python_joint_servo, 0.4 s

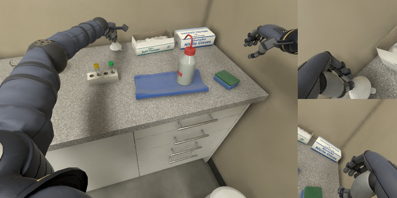R joints 89 25 -82 71 -113 34 -158, 753 -26 1102, 39 26 -88, 74 49 47, 33, tips 15 23 124, 21 70 125, 4 70 125, -12 71 121, -28 73 109. L joints 83 48 -92 35 61 -28 38, 751 620 979, 32 18 -93, -80 -47 -37, 3, tips 15 -38 125, 21 -55 126, 4 -57 125, -12 -49 121, -28 -52 110. Torso joints 695. Camera 119 39 1404, 58 33 -74, 49 -87 0
right.servo_j([1.548, 0.434, -1.427, 1.233, -1.978, 0.594, -2.766])
right.gripper.move(0.033)
right.move_thumb(0.015, 0.023, 0.124)
right.move_index(0.021, 0.070, 0.125)
right.move_middle(0.004, 0.070, 0.125)
right.move_ring(-0.012, 0.071, 0.121)
right.move_little(-0.028, 0.073, 0.109)
left.servo_j([1.444, 0.846, -1.601, 0.619, 1.062, -0.489, 0.667])
left.gripper.move(0.003)
left.move_thumb(0.015, -0.038, 0.125)
left.move_index(0.021, -0.055, 0.126)
left.move_middle(0.004, -0.057, 0.125)
left.move_ring(-0.012, -0.049, 0.121)
left.move_little(-0.028, -0.052, 0.110)
torso.move(0.695)

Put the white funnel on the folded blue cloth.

right.servo_j([1.548, 0.433, -1.427, 1.232, -1.978, 0.594, -2.766])
right.move_middle(0.004, 0.071, 0.125)
right.move_ring(-0.012, 0.070, 0.121)
left.servo_j([1.478, 0.860, -1.588, 0.643, 1.065, -0.529, 0.642])
left.gripper.move(0.000)
left.move_thumb(0.016, -0.044, 0.123)
left.move_index(0.021, -0.051, 0.125)
left.move_middle(0.004, -0.054, 0.124)
left.move_little(-0.027, -0.051, 0.110)
